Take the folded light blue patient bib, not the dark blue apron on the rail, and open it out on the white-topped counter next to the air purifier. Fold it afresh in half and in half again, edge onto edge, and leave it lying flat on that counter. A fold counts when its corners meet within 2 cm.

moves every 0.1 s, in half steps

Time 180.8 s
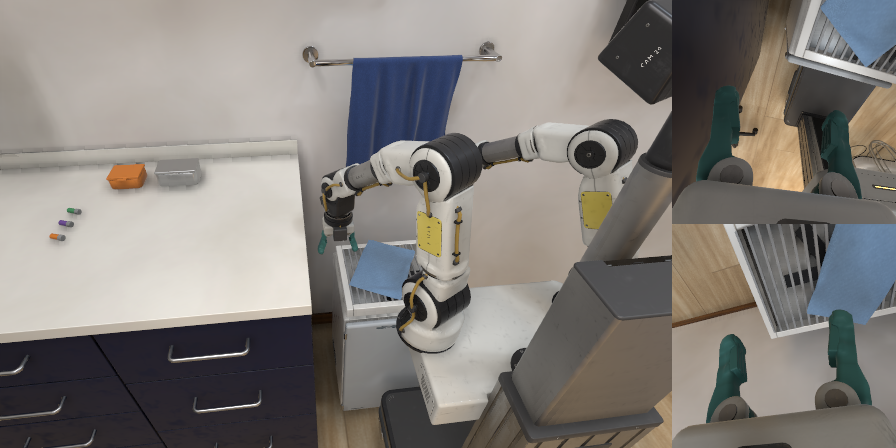C540 R579677461500600500401500489072e621588406 L502677431500600500599500511072e543582380

R501498498500500500497 L501498498500500500497
R492506504499508502500 L504500501500506500500
R481520512498522506493 L510504508500514500493
R472530518499534508500 L512508513500522500500
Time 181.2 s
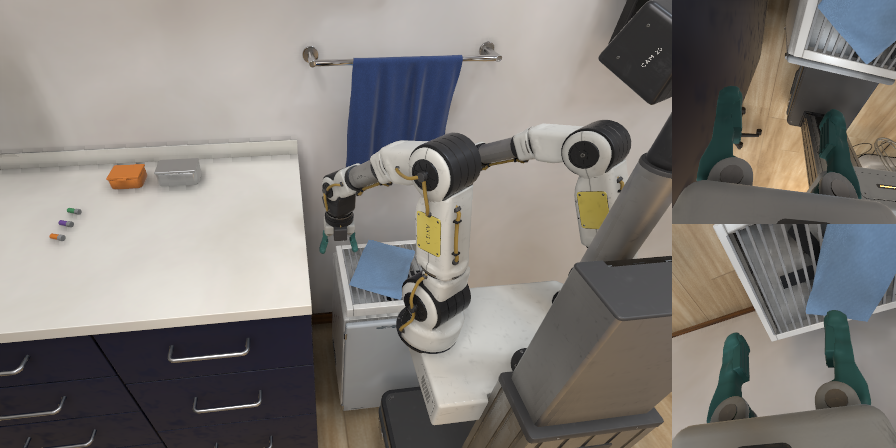C540 R577680463498600499400498499065e620589408 L503678432500600500600500505065e543582380

R469532521499538510497 L514508515500524500494
R467532520499538510500 L514506514502524501500
R469532521499538510496 L514506514502524501497
R469530521499538510500 L512508513500522500500
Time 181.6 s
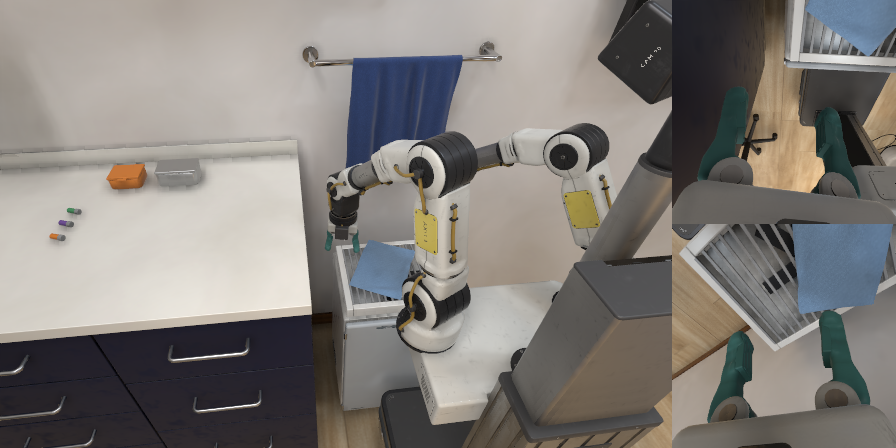C540 R570687467492600499404492525058e615593413 L505680436500600500599500488059e542582382

R467530520499536510497 L512508513500522500497
R467532520499536510500 L512508513500524500500
R467532520499538510497 L514508515500524500496
R469532521499538510500 L514508515500522500500
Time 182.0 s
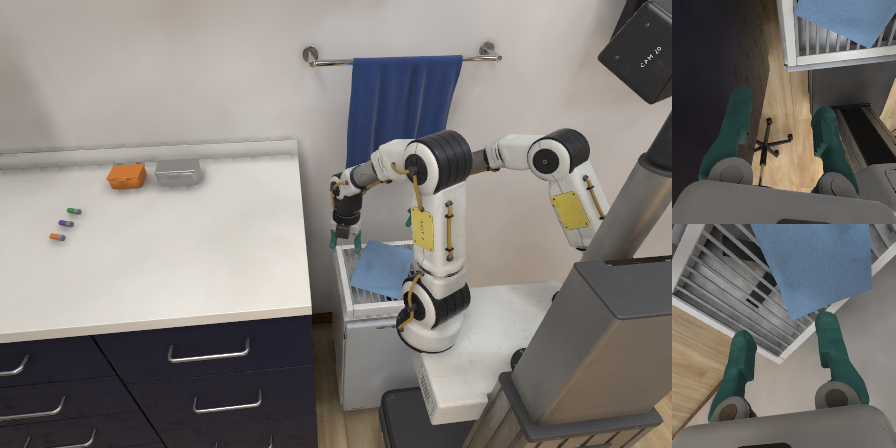C540 R563694471485599500414487549052e611599418 L508682439500600500596500472052e541583385

R469532521499538510496 L512506513502522501497
R468530523499536510500 L512506513502524501500
R470530523499536510497 L512508513500524500496
R470532523499538510500 L512508513500524500500
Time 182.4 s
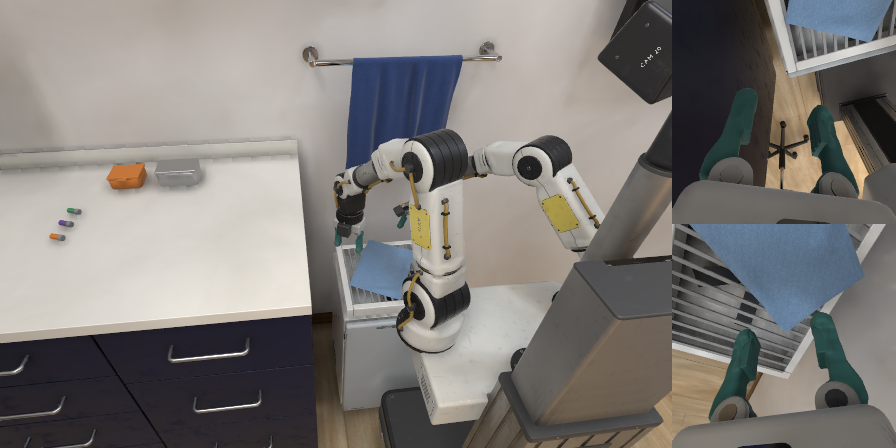C540 R557700476480598502430484570045e607604422 L510684442500600500590500456045e540584387

R470532523499538510497 L512508513500524500497
R470532525497536509500 L512508513500522500500
R469534527492536510497 L512508515500522500500
R468538529488536509500 L514508515502522501500
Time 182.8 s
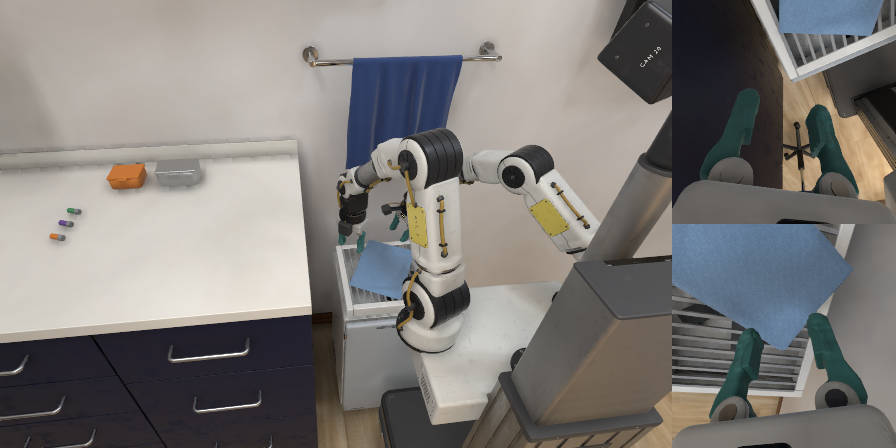C540 R550708482475597504451484586039e602612426 L512686445500600500582500442042e539584390

R468538531488534510497 L514510515502522501494
R468538529488534510500 L512510515500520500500
R470538532488536510497 L510510514500520500500
R469538533488536510500 L512510515500522500500
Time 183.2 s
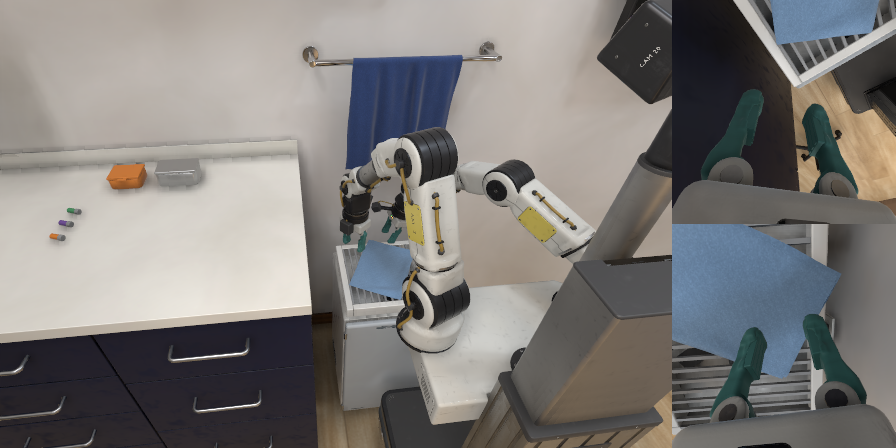C540 R543716488470595501474491596033e599624431 L514688448500600500572500431036e538586393

R469538533488536510497 L512510515500522500494
R470536532488534510500 L512510515500522500500
R470536532488534510500 L510510512502522501500
R479528524490526509500 L509506510502516501500
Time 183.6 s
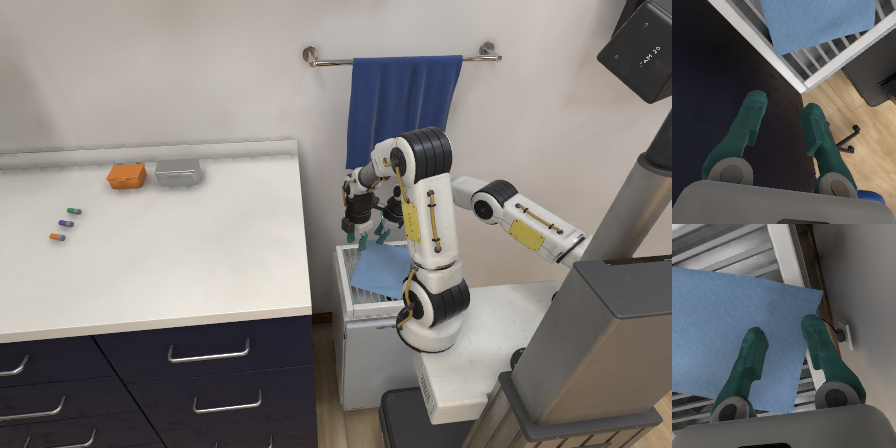C540 R537724494464593500498499600030e597640435 L516691451500600500561500420030e537587396

R492514512
R499500504
L501498498500500500500
hold
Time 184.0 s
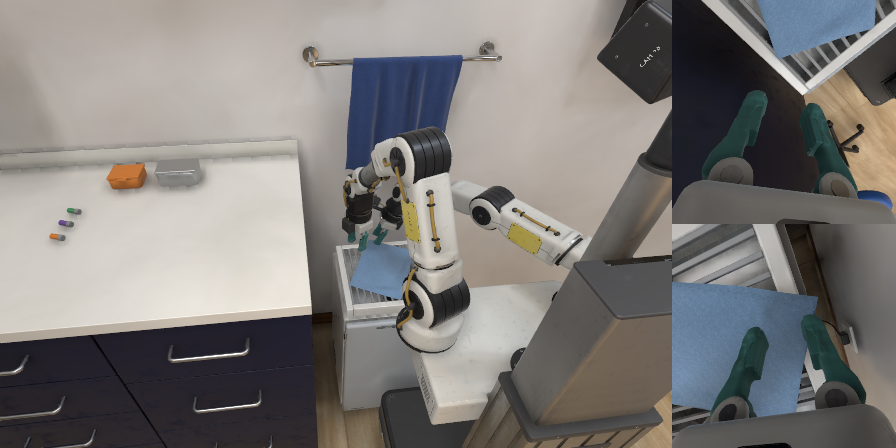C540 R536725495463593500501500600030e597645436 L516691452500600500559500420030e537587396

hold
L503498499
R503496497 L503496497
hold
L503496497
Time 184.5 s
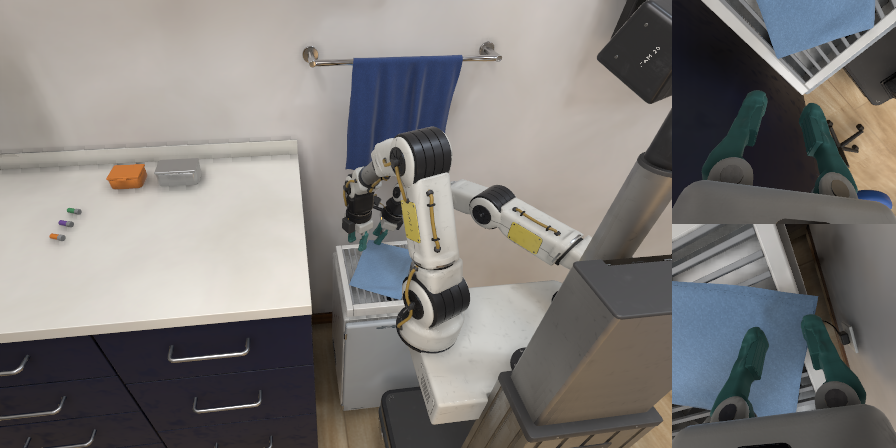C540 R536725495463593500501500600030e597645436 L516691452500600500559500420030e537587396

hold
L503498499
hold
R503502497
R506522494
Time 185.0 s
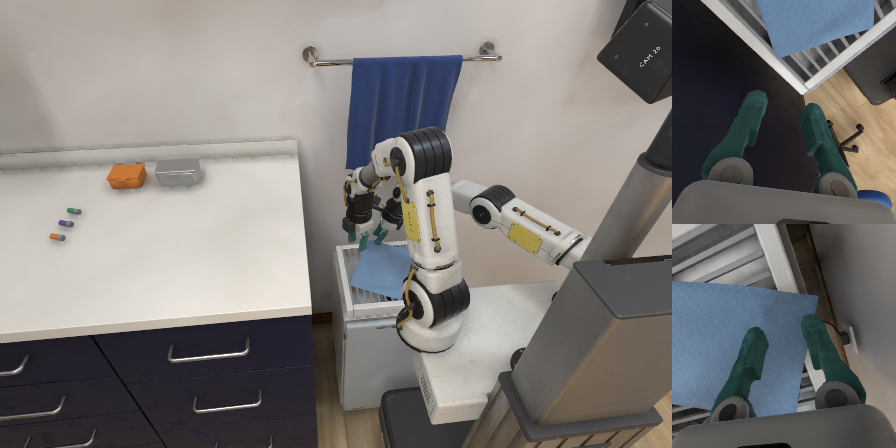C540 R536725495463593500501500600030e597645436 L516691452500600500559500420030e537587396

R508540490
R507538492
R504522495
R501508498
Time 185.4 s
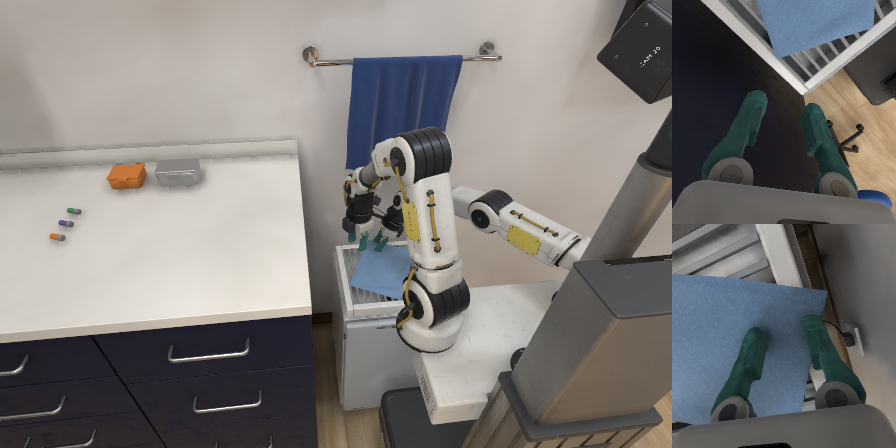C540 R537732494463593500501500600030e597648436 L516691452500600500559500420030e537587396

hold
hold
R503502499
R503504499
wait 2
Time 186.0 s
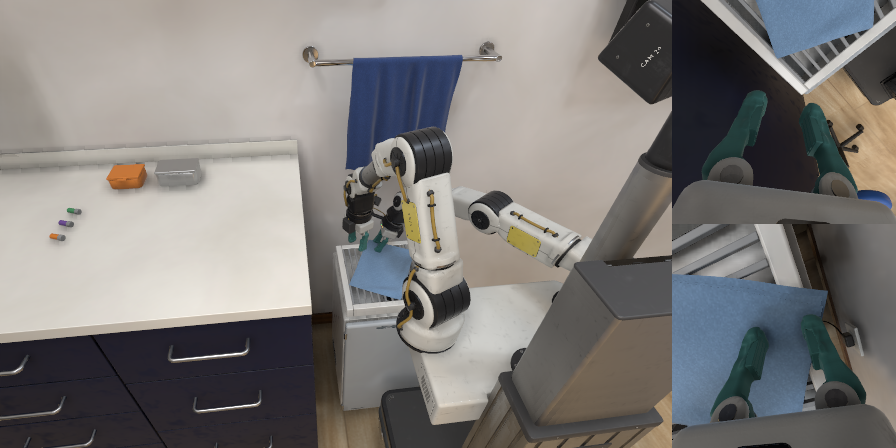C540 R537732494463593501501500600030e597649436 L517691452500600500559500420030e537587396

R501502498500500500490
R502502501500500500490
R502502501500500500490
R502502501498500499490
R502502501498500499490
